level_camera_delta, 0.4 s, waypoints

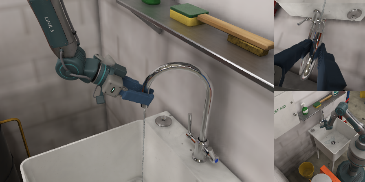R 34 477 718, 86 50 11, -13 0 99, 21. Camera 1576, 0 54 84, 100 0 0

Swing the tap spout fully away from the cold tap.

R529500581501534500488
